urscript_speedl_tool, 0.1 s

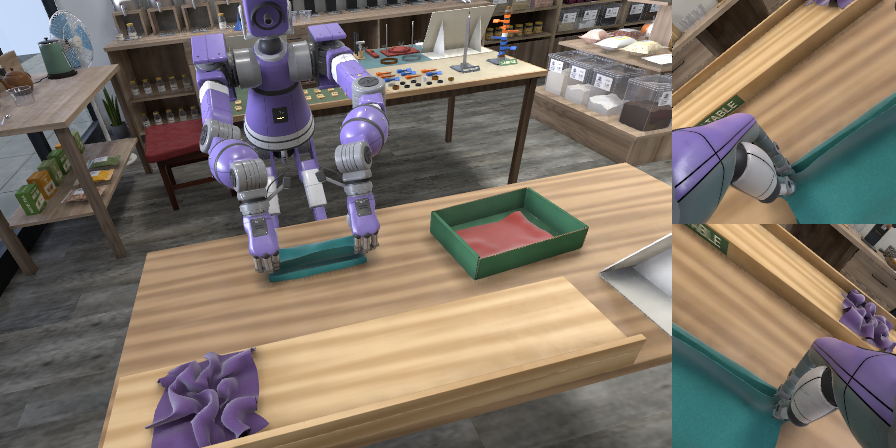R -194 620 742, -4 98 18, 22 18 -96, 0, tips 15 39 125, 20 51 126, 5 48 126, -13 47 121. L 10 621 792, -4 98 17, -21 -18 96, 0, tips 14 -40 125, 20 -52 126, 5 -48 126, -13 -47 122. Base. Camera 658, -4 57 82, 100 7 0

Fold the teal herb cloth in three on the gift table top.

speedl(in_tool([0.001, 0.019, -0.012, 0.12, 0.00, -0.01]), a=5) # right
rq_move(255) # right
set_thumb([0.000, 0.000, 0.000]) # right
set_index([0.000, 0.000, 0.000]) # right
set_middle([0.000, 0.000, 0.000]) # right
set_ring([0.000, 0.000, 0.000]) # right
speedl(in_tool([-0.003, -0.013, -0.004, -0.14, 0.01, 0.01]), a=5) # left
rq_move(255) # left
set_thumb([0.000, 0.000, 0.000]) # left
set_index([0.000, 0.000, 0.000]) # left
set_middle([0.000, 0.000, 0.000]) # left
set_ring([0.000, 0.000, 0.000]) # left
set_base([0.000, 0.000, 0.00])
